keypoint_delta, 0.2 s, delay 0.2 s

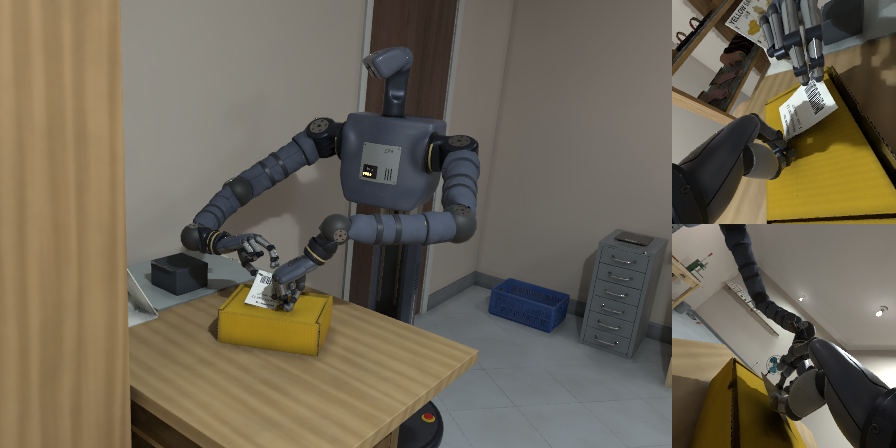R -136 511 1380, 67 62 -40, 63 -77 -14, 33, tips 14 20 123, 24 68 125, 7 67 125, -10 40 65, -22 39 59. L -72 563 1278, 3 100 0, 100 -3 8, 0, tips 15 -45 123, 24 -48 125, 6 -48 124, -10 -43 56, -22 -42 51. Base. Camera 661, 2 27 96, 100 -7 0

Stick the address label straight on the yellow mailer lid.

R491482503504498499498505500t501504501i500499500m500499499r500500501l500500500 L501506498503501501503501501t502482491i497509496m499509495r500500500l500500500
